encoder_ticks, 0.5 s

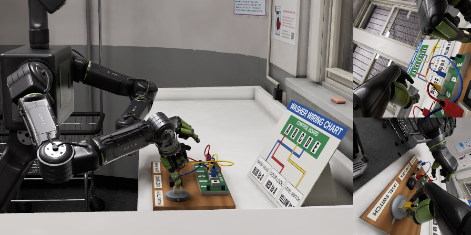R joints 35 52 -33 103 87 -71 -71, 472 -222 927, 34 3 -94, -7 100 0, 9, tips 14 31 124, 15 63 126, 7 45 63, -10 42 56, -22 42 51. L joints 71 7 -105 104 -18 -99 71, 517 -47 991, 78 28 -56, -62 43 -65, 17, tips 15 -24 124, 15 -70 125, 6 -43 74, -10 -40 66, -21 -39 60. Torso joints 457. Base. Camera 491 -1819 1478, -1 98 -22, 100 1 0
2443,2641,1670,3219,3043,1245,1236,9,14,31,124,15,63,126,7,45,63,-10,42,56,-22,42,51,2855,2131,850,3232,1839,921,2861,17,15,-24,124,15,-70,125,6,-43,74,-10,-40,66,-21,-39,60,457,0,0,2048

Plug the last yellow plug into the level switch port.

2464,2692,1705,3296,3085,1208,1300,26,15,19,124,15,75,125,6,44,74,-10,40,62,-21,39,58,2855,2131,850,3232,1839,922,2861,17,15,-24,125,15,-70,125,6,-43,75,-10,-40,66,-21,-39,59,457,0,0,2048
